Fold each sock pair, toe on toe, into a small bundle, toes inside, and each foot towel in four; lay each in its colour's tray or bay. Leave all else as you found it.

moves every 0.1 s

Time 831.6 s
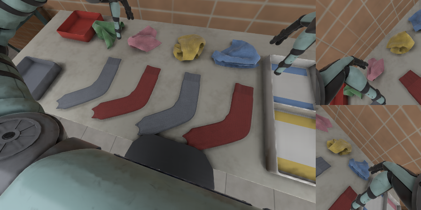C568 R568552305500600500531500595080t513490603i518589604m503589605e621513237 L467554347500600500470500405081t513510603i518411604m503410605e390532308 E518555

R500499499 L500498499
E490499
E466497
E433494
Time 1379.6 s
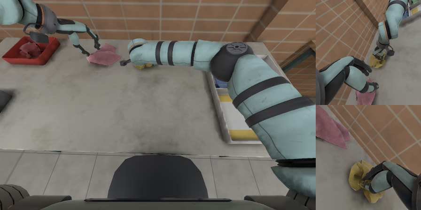C562 R477599373499598521493479598001t514535603i518547605m504550605e543543305 L436562346506600507435509424031t513482605i518439605m504439606e374521267 E500549

R503485495
R502490497
hold
R501498498
hold
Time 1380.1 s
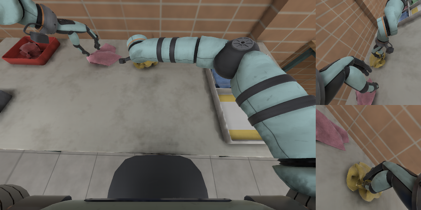C562 R477595372499598521493479598001t514535603i518547605m503550605e545541306 L436562346506600506435509424031t513482605i518439605m504439606e375521267 E500549

hold
R504482496501501501500 L499496497497496496500m500499500
R507466493e510480501 L498494495494493492500t500501500i500499500
R508460491501502501500i499489496e511476500 L498494494493492492500m500499500
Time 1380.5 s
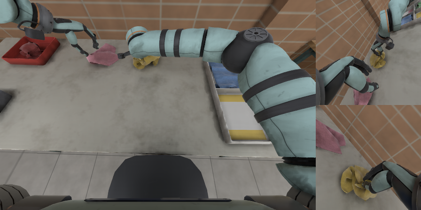C562 R479586370498598522495478597001t514535603i518547605m503550605e548536306 L436561345513599501441509420032t513483605i518438605m504439606e374521266 E500549

R507459490501502502500e511476499 L498495494492492492500m500499500
R508461490501502502500t501514494 L497495495492492491500
R508463491501502501500i499489495m500493497 L497494495493491491500t500501500i500499500m500499500
R507463491501502501500 L497494495493491492500
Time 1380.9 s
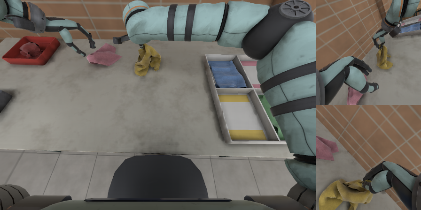C562 R482569366496597524498476597001t513535603i517547605m503550605e553526305 L434559342527596492454506412033t513483605i518437605m504438606e373521264 E500549

R507462491501502501500 L498494495492492492500t500501500m500499500
R507461491501502501500 L498494495492492492500
R507461491501502501500 L498494495493492491500
R507461490501502501500 L501493496495493491500
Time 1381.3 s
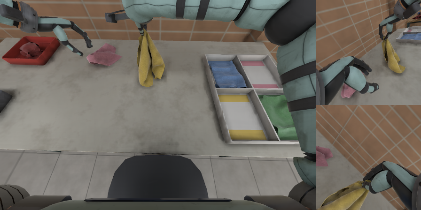C562 R484553363495596526501474596001t513535603i517547605m503550605e557517303 L434557341541590485465501406034t513484605i518437605m504437606e372520261 E500549

R507461489501502501500 L504492497497494491500
R507462487501501501500 L506492496498494491500
R508462486502501500500 L506493496499493490500
R507461486502502500500 L507492497499493490500
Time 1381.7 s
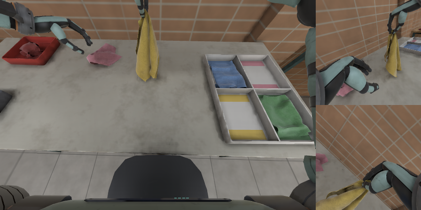C562 R487536357495596529504471596001t513535603i517547605m503550605e560508300 L436554340555583488475502403035t513484605i518437605m504437606e371520258 E500549

R506461487501502500500e501479490 L507492497498494491500
R506463488501502500500e501479489 L507493497498494491500
R507464488502502501500 L506493498499494491500
R508462488 L505493498499494490500
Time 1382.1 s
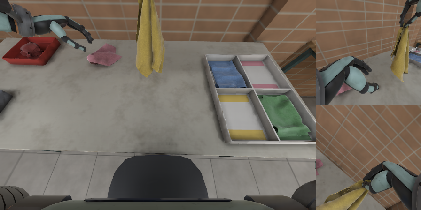C562 R489520353495595531506469595001t513535603i517547605m503550605e561498295 L439551339567574491485502401035t513484605i518437605m504437606e370520256 E500549

R508460487502501500500 L506493497498494490500
R507460487502501500500 L507493497498494491500
R507461487501502501500 L507493497499494491500
R507461487502502501500 L506493498499494490500
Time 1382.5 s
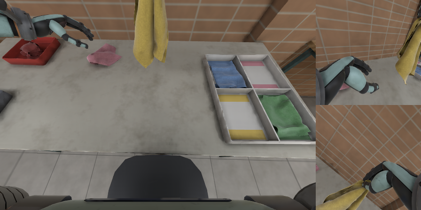C562 R492503347495594533509467594001t513535603i517547605m503550605e562490290 L442548339578563496494501400035t513484605i518437605m504437606e369520254 E500549

R507464487 L506494498498494491500
R505478491501501500500 L504496498499496495500
hold
R501498499
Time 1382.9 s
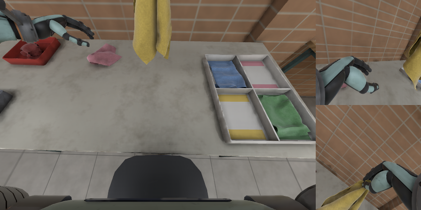C562 R493495345495594535510466593001t513535603i517547605m503550605e561486286 L443547339582557499499500400035t513484605i518437605m504437606e369520253 E500549

hold
hold
hold
L502497498
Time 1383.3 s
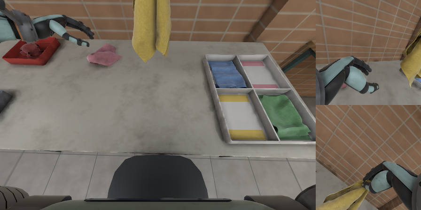C562 R493495345495594535510466593001t513535603i517547605m503550605e561486286 L443547339582557499499500400035t513484605i518437605m504437606e369520252 E500549

R502499498
hold
hold
hold
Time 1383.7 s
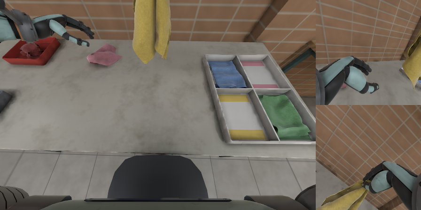C562 R493495345495594535510466593001t513535603i517547605m503550605e562486286 L443547339582557499499500400035t513484605i518437605m504437606e369520252 E500549

hold
hold
hold
hold
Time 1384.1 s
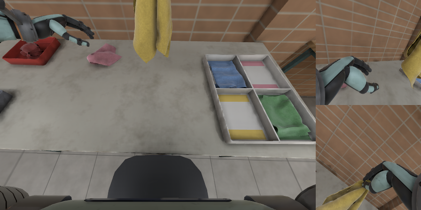C562 R493495345495594535510466593001t513535603i517547605m503550605e562486286 L443547339582557499499500400035t513484605i518437605m504437606e369520252 E500549

hold
hold
hold
hold
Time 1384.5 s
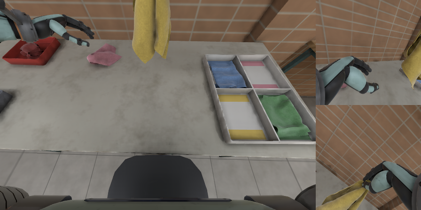C562 R493495345495594535510466593001t513535603i517547605m503550605e562486286 L443547339582557499499500400035t513484605i518437605m504437606e369520252 E500549

hold
L502499499
hold
L501498499
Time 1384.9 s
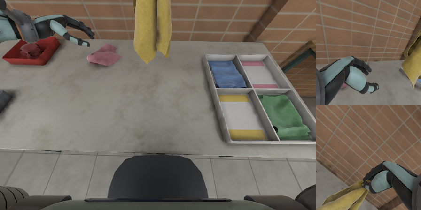C562 R493495345495594535510466593001t513535603i517547605m503550605e562486286 L443547339582557499499500400035t513484605i518437605m504437606e369520253 E500549

hold
hold
hold
hold
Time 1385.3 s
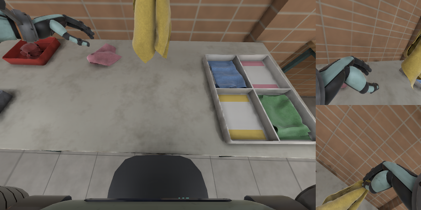C562 R493495345495594535510466593001t513535603i517547605m503550605e562486286 L443547339582557499499500400035t513484605i518437605m504437606e369520253 E500549

hold
hold
hold
hold
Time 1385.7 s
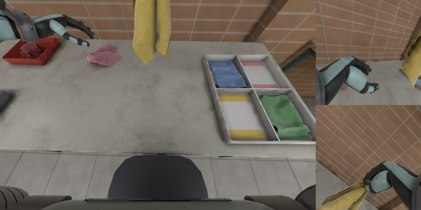C562 R493495345495594535510466593001t513535603i517547605m503550605e562486286 L443547339582557499499500400035t513484605i518437605m504437606e369520253 E500549

hold
hold
hold
hold
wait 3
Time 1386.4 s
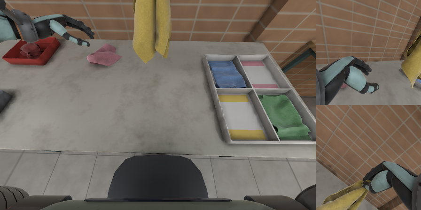C562 R493495345495594535510466593001t513535603i517547605m503550605e562486286 L443547339582557499499500400035t513484605i518437605m504437606e369520253 E500549

hold
L515503496497499498500
L528508494494497497500
L533510492494497497500
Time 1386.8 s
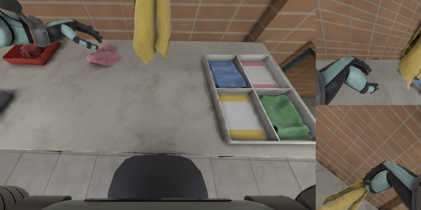C562 R493495345495594535510466593001t513535603i517547605m503550605e562486286 L451550337584555498502494400035t513484605i518437605m504437606e370520255 E500549

L533510491494497497500e507497517
L532509490493497497500
L532508490493497497500
L532509489494497497500
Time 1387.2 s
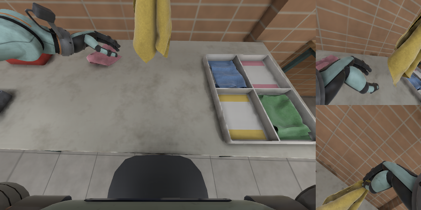C562 R493495345495594535510466593001t513535603i517547605m503550605e561486286 L465554333586551496505484401035t513484605i518437605m504437606e373519262 E500549

L532509489494497497500
L529507493
L526505496
L525504497500499500500
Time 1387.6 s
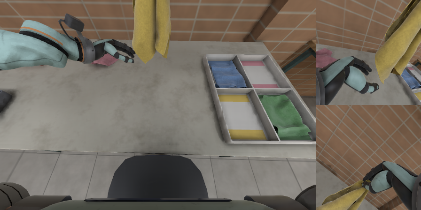C562 R493495345495594535510466593001t513535603i517547605m503550605e561486286 L476557330587549496507479402035t513484605i518437605m504437606e377521271 E500549

L524504497
L519502498
L514501499
L513500499
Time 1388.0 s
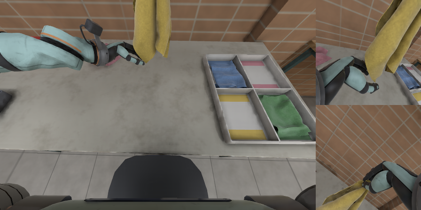C562 R493495345495594535510466593001t513535603i517547605m503550605e561486286 L485559330587549497508479403035t513484605i518437605m504437606e381524278 E500549

L512500498
hold
L503499498
hold
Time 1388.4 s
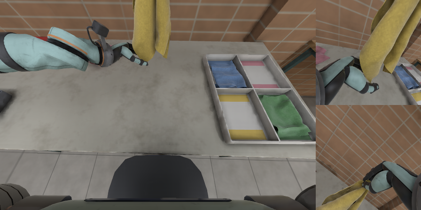C562 R493495345495594535510466593001t513535603i517547605m503550605e561486286 L487560330587549497508479402035t513484605i518437605m504437606e383525281 E500549

hold
hold
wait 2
L500499500
hold
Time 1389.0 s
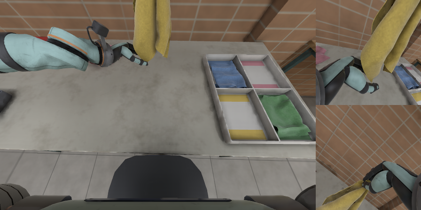C562 R493495345495594535510466593001t513535603i517547605m503550605e561486286 L487560330587549497508479402035t513484605i518437605m504437606e383525281 E500549

L501499499
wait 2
L500500499500499493500
L500501499501497486500i500501500m500501500
L500501498502497484500
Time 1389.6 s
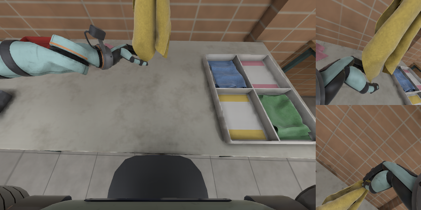C562 R493495345495594535510466593001t513535603i517547605m503550605e561486286 L487560330592539499508479403034t513484605i518437605m504437606e381530280 E500549

L500501498502497483500t500499500
L500501498501496483500e494549493
L500500498501496483500i500501500m500501500
L500500498502496483500e501558489
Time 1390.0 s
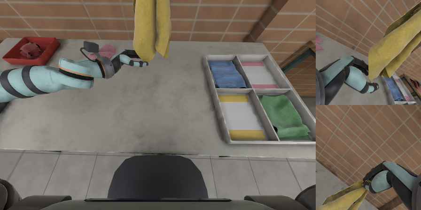C562 R493496345495594535510466593001t513535603i517547605m503550605e561486286 L487560330599515504507478403033t513483605i518438605m504438606e378549277 E500549

L501501499502496484500
L500500500501497489500
hold
L501499498501500499500
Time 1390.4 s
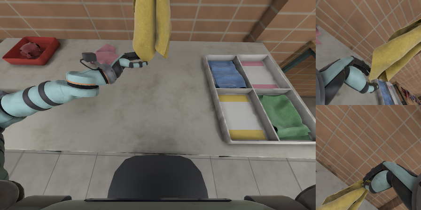C562 R493496345495594535510466593001t513535603i517547605m503550605e561486286 L486560330600500508508478403032t513483605i518439605m504439606e379564273 E500549

Lt500497500i500503500m500503500
Lt500494500i500505500m500506500
Li500505500
Lt500495500i500505500m500506500
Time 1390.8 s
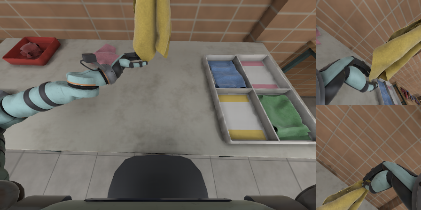C562 R493496345495594535510466593001t513535603i517547605m503550605e561486286 L486560330600500508507479403023t513479605i518443605m504443606e379564273 E500549

Lt500495500i500505500m500506500
Lt500495500i500505500m500506500
Lt500495500i500506500m500506500
Lt500495500i500506500m500506500
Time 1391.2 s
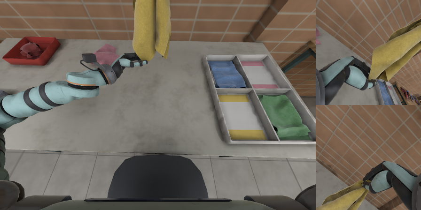C562 R493496345495594535510466593001t513535603i517547605m503550605e561486286 L486560330600500508507479403011t513473605i518449606m504450606e379564273 E500549

Lt500495500i500506500m500506500
Lt500495500i500506500m500506500
Lt500495500i500506500
Lt500494500i500506499m500506500
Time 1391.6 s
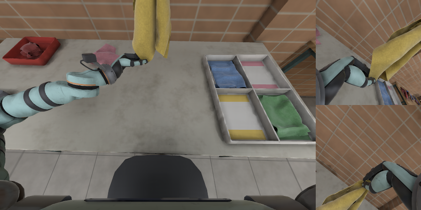C562 R493496345495594535510466593001t513535603i517547605m503550605e561486286 L486560330600500508507479403000t513469605i518455606m504456606e379564273 E500549

Lt500493500i500507498m500506499
Lt500492499m500505499
Lt500488496i499508497m500505497
Lt501479493i497514494m501507496
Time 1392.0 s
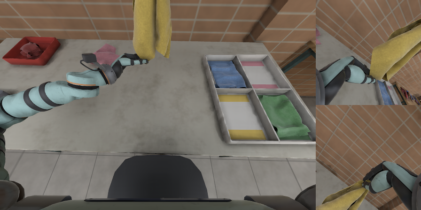C562 R493496345495594535510466593001t513535603i517547605m503550605e561486286 L486560330600500508507479403000t513468606i519457606m503460606e379564273 E500549

Lt502473489i496518492m501508495
hold
Li495517492
hold
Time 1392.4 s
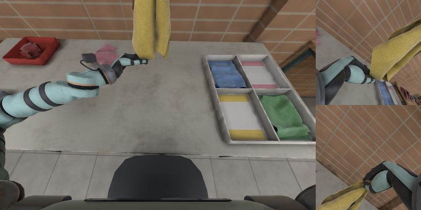C562 R493496345495594535510466593001t513535603i517547605m503550605e561486286 L486560330600500508507479403000t513467606i519457606m504463604e379564273 E500549

hold
hold
hold
R508499499500499502500 L491489502501502505500e493481499
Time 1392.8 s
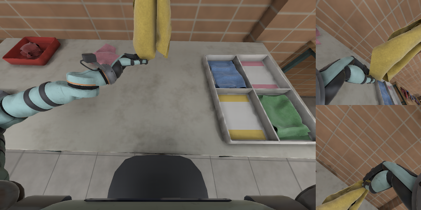C562 R493496345495594535510466593001t513535603i517547605m503550605e561486286 L486560330600500508507479403000t512467606i518457606m503463604e379564273 E500549

R514500500499498503500 L481480505502503510500e486460496
R517500499499497503500 L478478505502503512500e485448493
R517501499499497504500 L477479505502504512500
R517501499498497504500 L477478505502504512500
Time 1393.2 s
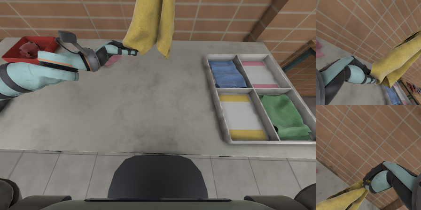C563 R498496345490594534508467594001t513535603i517547605m503550605e570488286 L478553332599514503506482402000t512467606i518457606m503463604e373542269 E500549

R516501499498497504500 L478477505503503512500m501505497
R516505500498497505500 L481475506503502512500
R516510500497497506500 L485474506504502513500
R515512500496497507500 L488473505504503515500
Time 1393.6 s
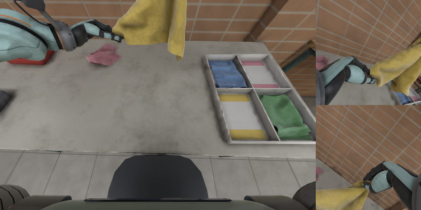C562 R506499345480593530506471596001t513535603i517547605m503550605e579493287 L467543336594533500504489401000t512467606i518457606m503464604e373520263 E500549

R514513500496497507500 L488471503504503515500
R514512500497497506500 L489471502504503515500
R515512499497496506500 L489470502504504515500
R515512498497496507500 L489470503504503514500
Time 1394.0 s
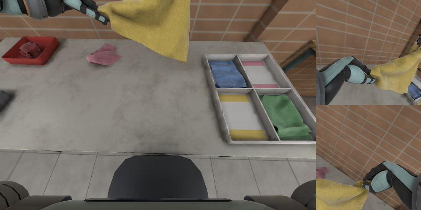C563 R511505345469592524503476597001t513535603i517547605m503550605e589499286 L461531338584554499501496400000t512467606i518457606m503464604e373515262 E500549

R514513498496497507500 L490471505504502514500
R509514499496498508500 L496471505506502515500
R504517501496498510500 L503469504507502515500
R502518500496498510500 L505469503507501515500e515483514
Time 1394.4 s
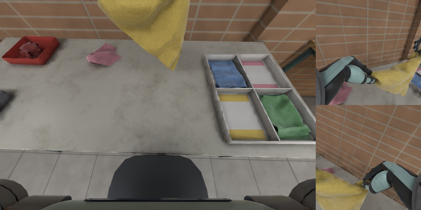C563 R514511345459589518502481598001t513535603i517547605m503550605e596506286 L458521340572569501498503400000t512467606i518457606m503464604e377511266 E500549

R502518498496498510500 L505469502508501516500
R503517499496498510500m501493497 L505469502508501516500
R502518500496499510500 L506470502508501515500
R502518500496499510500 L506471503508501515500
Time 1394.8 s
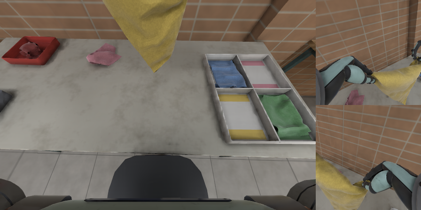C563 R515521345443582511502488599001t513534603i517547605m503550605e602514285 L460506342551585510493515401000t512467606i518457606m503464604e384503270 E500549

R502517500496498509500 L505473503507500514500
R502510499498499506500 L504483501504500509500
L502493499
hold
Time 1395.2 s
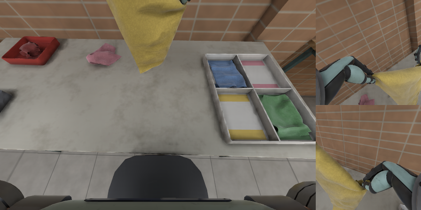C563 R515526345436576508502491600001t513534603i517547605m503550605e605518284 L461499343539591515490520403000t512467606i518457606m503464604e389499273 E500549

hold
hold
L500499499
R500499500 L500499499
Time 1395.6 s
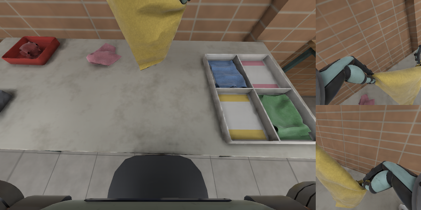C563 R515526345436576508502491600001t513534603i517547605m503550605e605518284 L461499343539591515490520403000t512467606i518457606m503464604e389499273 E500549

R499499500
hold
hold
hold
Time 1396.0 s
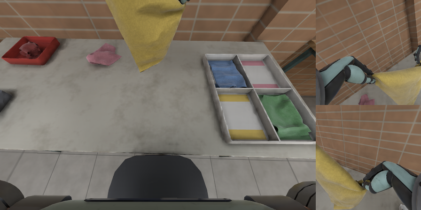C563 R515526345436576508502491600001t513534603i517547605m503550605e605518284 L461500343539591515490520403000t512467606i518457606m503464604e389499273 E500549

hold
R499499498t501513495i500490496 L500497499
R498501498t501508497i500494497m500496498 L500495498
R497502499t500494501i500505500m500504500 L500495498
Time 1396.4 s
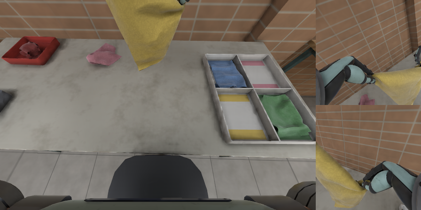C563 R514527345436576508502491600001t513534603i518547605m503549605e604519284 L460499343539591515491521403000t512467606i518457606m503464604e389498273 E500549

R498502499t499482502i500515501m500513500 L501495498
R505505497499500504500t499479502i500517501m500515500 L505493498501499502500
R512508494498499507500t499485501i500512500m500510500 L509490497502499504500
R515508493497499508500t500494500i500504500 L511488496503499505500
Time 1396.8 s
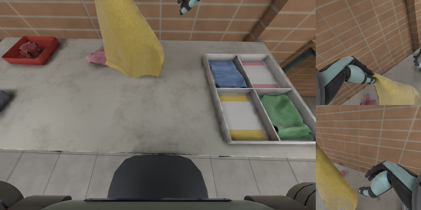C563 R516529344432573506502493600033t512517605i518563606m503563605e608521282 L462496343537592517491522403000t512467606i518457606m503464604e392496274 E500549

R516509493497500509500 L510487496503499506500
R515509494497500509500 L508488496502498506500
R515509494497499508500 L507489497502498505500
R514509494497499508500 L507489498503499505500
